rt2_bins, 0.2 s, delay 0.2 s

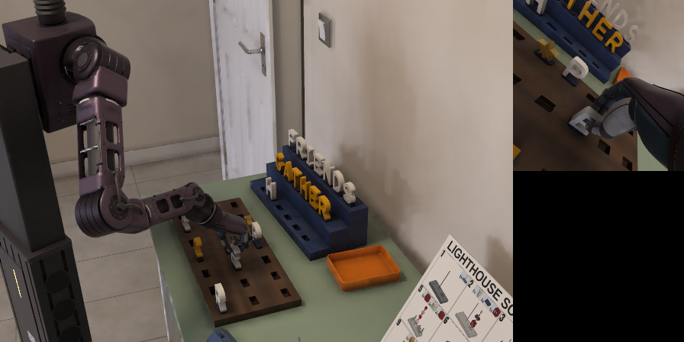R 275 -310 78, 5 -2 -100, 93 -36 5, 14, tips 13 26 105, 19 52 105, 5 53 105, -8 33 55, -18 33 50. Base. Camera -541 -1447 1063, 54 69 -48, 77 -64 -4

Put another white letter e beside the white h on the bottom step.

0 128 128 128 128 128 128 255 129 131 126 128 127 127 128 127 127 128 128 128 128 128 127 128 128 128
